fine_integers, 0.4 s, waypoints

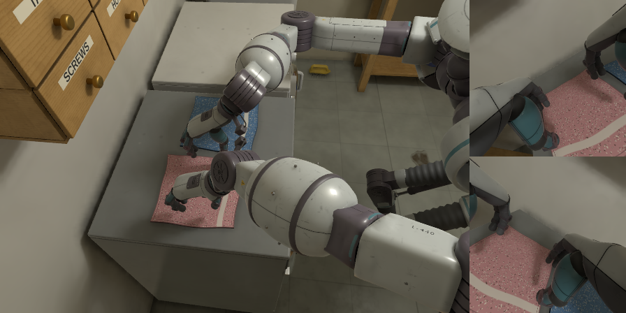R 810 130 72, 0 5 -100, 100 3 0, 66, tips 21 15 153, 30 101 155, 6 101 154. L 803 305 75, 0 -4 -100, -100 -3 0, 66, tips 21 -15 153, 30 -101 155, 6 -101 154. Camera 614 688 845, 12 -57 -81, -99 -13 -5
80989,12997,7155,-21633,-22265,-501,6578,2126,1480,15330,2970,10111,15473,592,10086,15448,80262,30463,7474,22398,-21631,513,6606,2139,-1485,15331,2971,-10114,15473,600,-10148,15439

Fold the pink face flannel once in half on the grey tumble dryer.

82932,13899,2506,-21632,-22263,-502,6604,2140,1440,15332,2970,10076,15499,591,10096,15453,82279,31084,2593,22401,-21632,520,6657,2153,-1444,15333,2971,-10077,15498,599,-10084,15450
